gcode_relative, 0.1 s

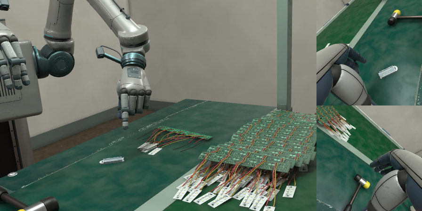R 552 0 230, 0 0 -100, 93 36 0, 93, tips 15 -10 122, 21 103 119, 4 105 123, -13 105 119, -28 101 98. L 506 248 85, -7 -23 -97, -96 29 0, 65, tips 15 10 122, 16 -104 118, 6 -36 87, -8 -32 78, -18 -32 70. Camera 1302 -70 331, -86 45 -25, 48 87 -8

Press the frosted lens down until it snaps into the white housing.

M2
